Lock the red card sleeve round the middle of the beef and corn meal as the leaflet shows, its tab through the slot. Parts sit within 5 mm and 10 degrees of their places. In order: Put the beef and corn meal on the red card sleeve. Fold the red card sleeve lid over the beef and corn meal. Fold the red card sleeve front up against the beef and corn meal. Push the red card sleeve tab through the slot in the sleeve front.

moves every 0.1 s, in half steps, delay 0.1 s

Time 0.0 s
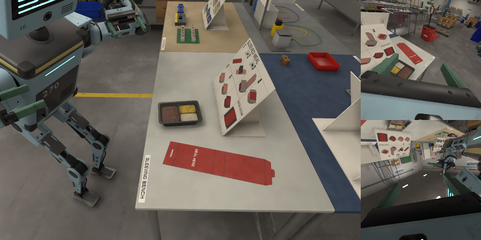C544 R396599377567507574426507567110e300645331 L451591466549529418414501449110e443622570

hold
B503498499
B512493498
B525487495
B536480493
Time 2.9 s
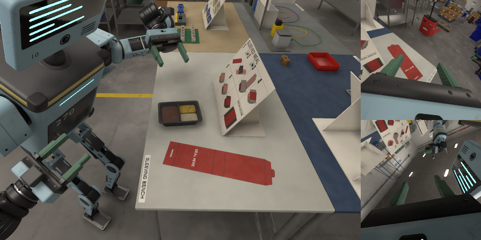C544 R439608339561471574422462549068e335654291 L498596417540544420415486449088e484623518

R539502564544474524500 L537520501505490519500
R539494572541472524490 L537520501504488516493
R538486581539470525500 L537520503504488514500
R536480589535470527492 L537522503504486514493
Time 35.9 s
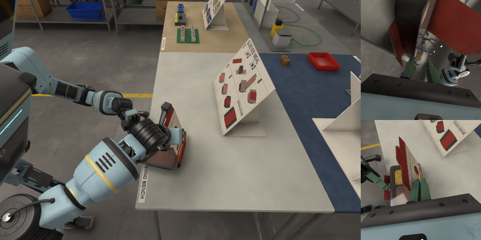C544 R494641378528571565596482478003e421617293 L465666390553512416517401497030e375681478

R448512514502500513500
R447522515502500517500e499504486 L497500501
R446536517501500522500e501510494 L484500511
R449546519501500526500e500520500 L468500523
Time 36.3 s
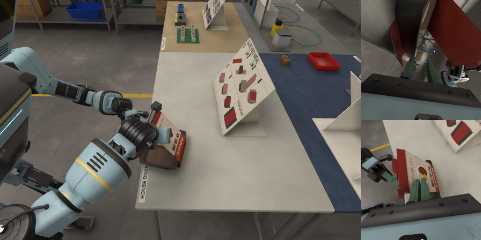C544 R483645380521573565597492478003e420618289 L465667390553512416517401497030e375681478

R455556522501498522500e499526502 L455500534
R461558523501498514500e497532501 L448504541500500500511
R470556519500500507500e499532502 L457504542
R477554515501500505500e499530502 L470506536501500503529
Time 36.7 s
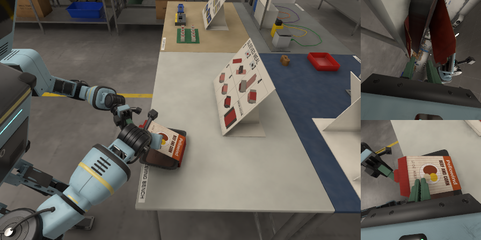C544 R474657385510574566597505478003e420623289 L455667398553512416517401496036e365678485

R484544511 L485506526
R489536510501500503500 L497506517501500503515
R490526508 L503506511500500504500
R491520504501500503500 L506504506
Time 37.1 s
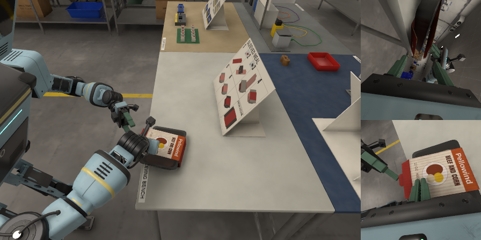C544 R471666388509574567597508478004e420629289 L452668403553514417519402496070e359675490

R495510501 L503502502
hold
hold
R495500501500500500506
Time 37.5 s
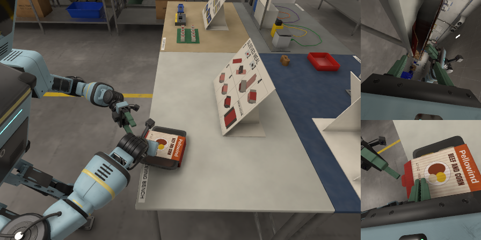C544 R470668388508574567597509478004e419630289 L453669404553514416520402496070e359675490

R490500501500500500513
R490500501
R489500503500500500507
R486500504
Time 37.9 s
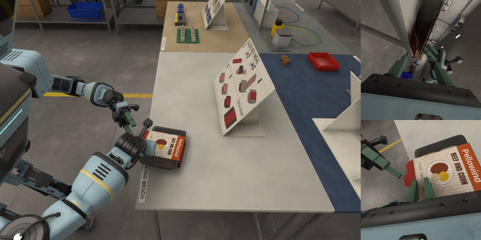C544 R468668388508574567597509478023e419630288 L453669404553514416520402496070e359675490

R487502502 L503500499
R490504501498500496500 L510500494
R492508502498500492500 L519498488501502498500
R495510501500498493500 L525496482500502496500
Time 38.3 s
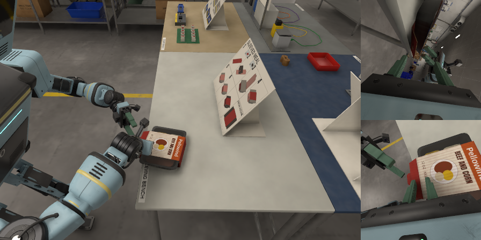C544 R465669389510574566597507478024e419630287 L454669403553514416520402496070e360675489

R500512500500500496500 L530494481499500495500
R500512500498500499500 L532494484
L532492489
L530494492
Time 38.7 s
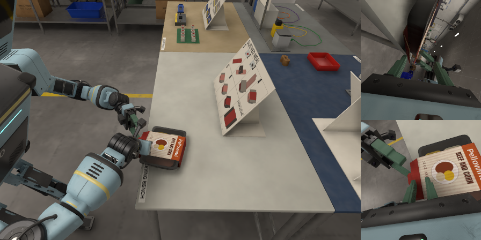C544 R465669389512574566598503478023e419630286 L461667399553512416517401496070e367678485

L527494493
L524496495
R500510500498500499500 L521496496
R500512500495500485500e500488493 L513498498
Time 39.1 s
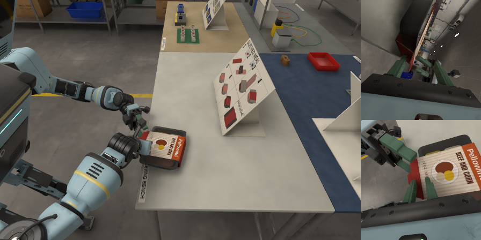C544 R465670389513574566598502478024e419630286 L467666397553512416517402496070e373679482

R500514500493500473500
R500516500492500470500
R501516498491500472500 L502504501
R501518498492500479500 L501508503503500511500
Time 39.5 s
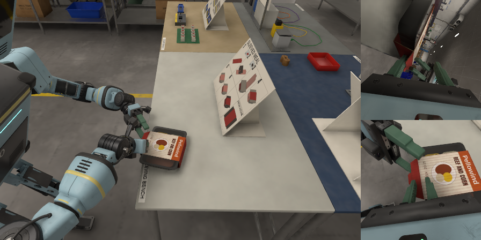C544 R465670389528572563596482478023e419627284 L467666397553512416517402496070e374679482

R501520498494500487500 L495510504506500525500
R501520498496500491500 L492512505507500532500
R501522498497500494500 L492514502507500536500
R503522499495500497500 L489514498507500539500
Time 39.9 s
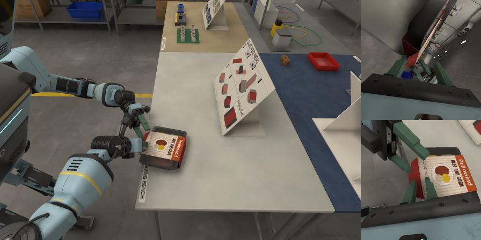C544 R464671389537570562593470479024e418627283 L466669398549528417538408492070e377673485

R504522498495502497500 L491512495509500540500
L493510491508500537500
L496508491508500537500
R503522495496500502500 L498506487508502537500
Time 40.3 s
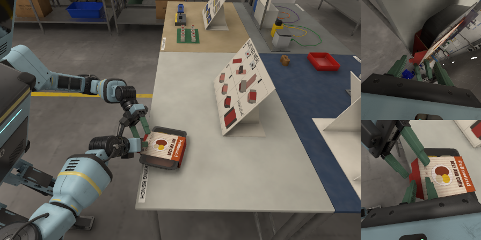C544 R464671389539569561592467479024e418627283 L464671397540544419560421487070e382670486

L501504487508502535500
L502502492506500522500
L503502499502500508500
L502502501
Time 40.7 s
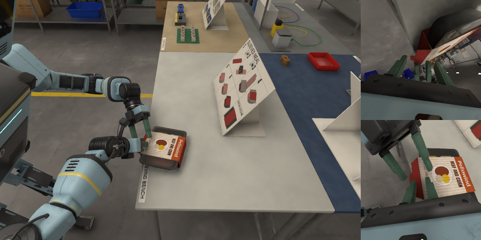C544 R464671389539569562592466480024e418627283 L463671395529555421575436484070e390667483

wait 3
L503502499
L505502499
hold
hold
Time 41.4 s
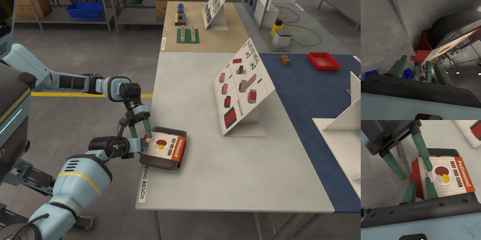C544 R464671389539569562592466480024e418627283 L464671395529554421575436483070e391667483

hold
L506502497504500514500
L510502492505500526500
L514502492505500524500
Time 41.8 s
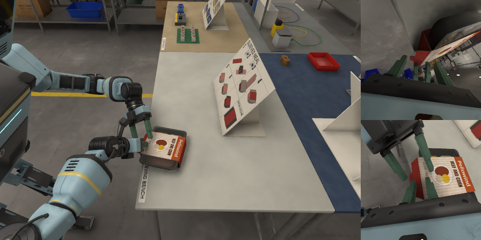C544 R464671389539569562592466480024e418627283 L465671394523559422581444482070e394666481

L514504496504500514500
R504522498 L510504499
R504522498496502502500 L508504498499500497500
L510502499497500489500
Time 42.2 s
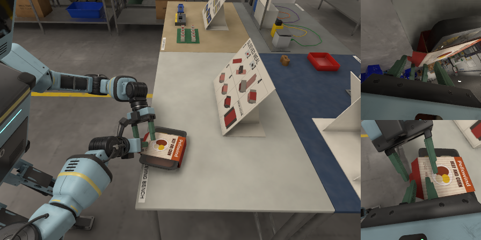C544 R464671389539569561592466480024e418627283 L466672393520561423584449481070e397665479

R502522497496502502500 L510500499495498481500
L508498498493498473500
R498522499495500504500 L507496500493500468500
R500522500495500504500 L509496501493500468500
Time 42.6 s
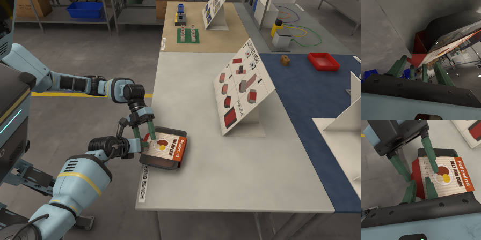C544 R465671389541568561591464479024e418627283 L467672393529554421575436484070e394667480

R500522500496500502500 L510494499493500468500
R498522499496500500500e501500503 L510494499494498466500
R501520498496500495500e501500503 L509492501492498465500
R501518498493502491500 L504492500491500464500
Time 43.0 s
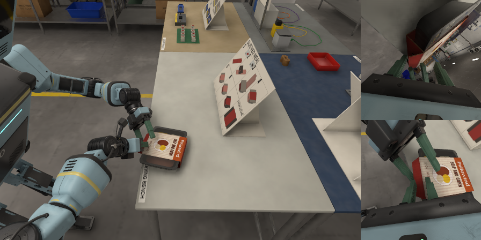C544 R465671389543567560589460480024e418627283 L469670393543539419553416488070e386672481

R504518498493502489500 L497494501491502464500
R504516498493500484500 L493496500492500465500
R505518499493500480500 L492494502491500464500
R506518497493502477500 L490494501491500464500
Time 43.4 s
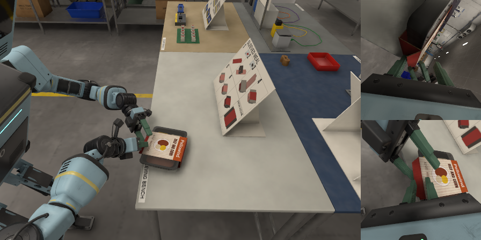C544 R465671389551563558584449481024e418628283 L468669393550523417532405493070e380675481

R506518497492502474500 L492498502493500468500
R504518498489502471500 L496500500497500482500
R504518498490502469500 L500502500499500495500
R504518498490500469500
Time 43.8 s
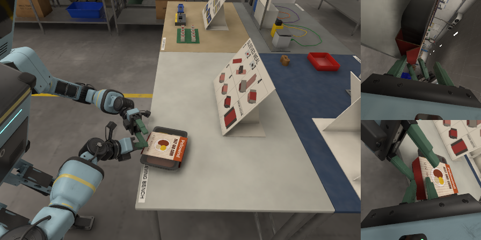C544 R465672389567551554568428484025e417635283 L467668393554510416513401497070e374680480

R505516496490500469500e496524507
R506516497490502469500
R506514497491502472500
R506512497493502473500
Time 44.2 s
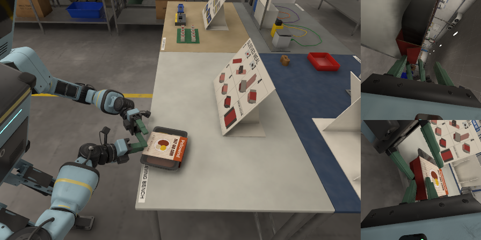C544 R466673389577537552550414488025e416639284 L467668393553510416513401497070e374680480

R506512497493502473500
R506512497492500474500 L499504502
R506512497492500479500 L499506502501500503500
R505512499495502488500 L499504502
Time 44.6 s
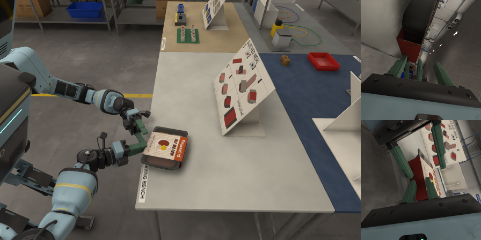C544 R466674389583521551529404493025e415646285 L466669393553510416514401497070e373680480

hold
hold
hold
R504504498498500503506e504490500 L498504503
R499498497498500503507e505486499 L490504508
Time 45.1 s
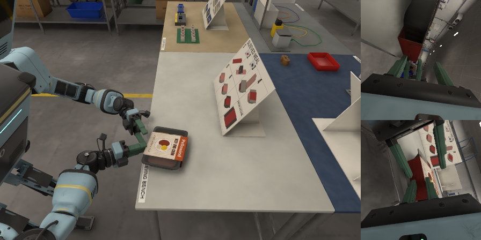C544 R466674389584520550527404493025e415646286 L466669393553511416514401497070e373680481

R483480493e503486490 L481500521
R465468484501500503509e500482479 L471496534501500503500
R461468472504502514500 L472494548503500511500
R464476463505502526512 L480488558507498520500
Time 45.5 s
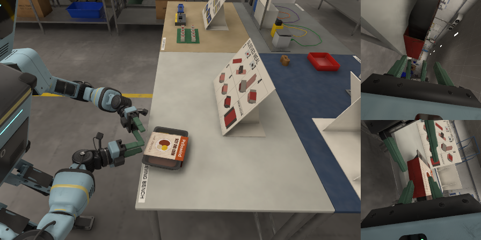C544 R462670387584522550529404493040e415644283 L462669398553511416516401497070e369678485

R465482456506500534500 L490482557507498527500
R468482451508500535511 L497478556506498529500
R473486447508502535500e485462443 L504474556507498527500
R480488447507502532507e482460443 L508472553509498528500
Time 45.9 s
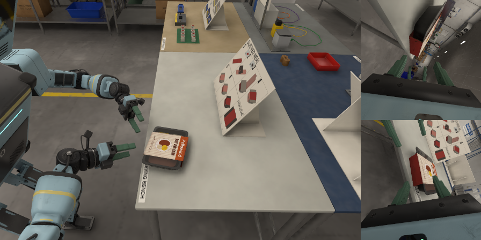C544 R454665376576540551552416488063e412635269 L459665412551527418536407492070e367662498

R487488455506500529500 L509474545506498525500
R491492464506500522500 L507480532505498519500
R495496481503500511500 L506488517
R499500495500500504500
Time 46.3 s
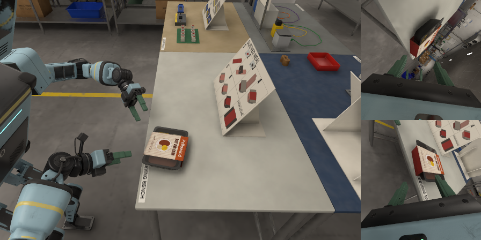C544 R451663366568551553567428484070e409630260 L461659421547539421551415488070e369654502

R502500501 L500500500500500500500
hold
L500500500
hold
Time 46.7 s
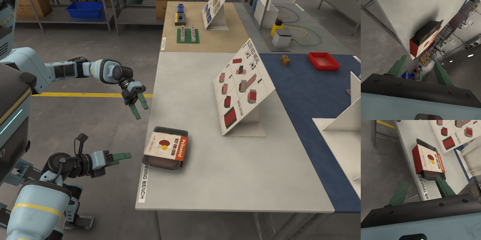C544 R451663367567552553568428484070e409629261 L461659421546539421552415488070e369654502

hold
hold
hold
hold
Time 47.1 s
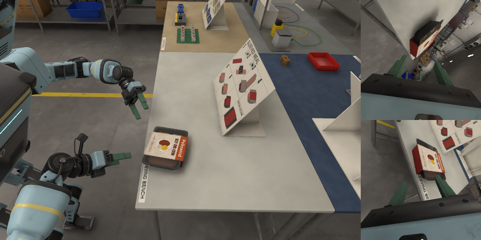C544 R451663366567552553568428484070e409629261 L461659421546539421552415488070e369654502

hold
hold
hold
hold
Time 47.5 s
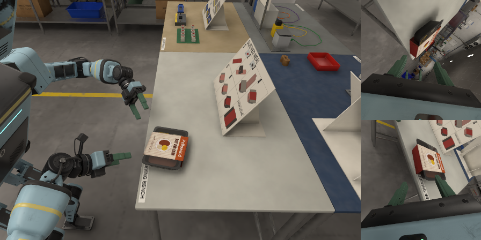C544 R451663366567552553568428484070e409629261 L461659421546539421551415488070e369654502

done
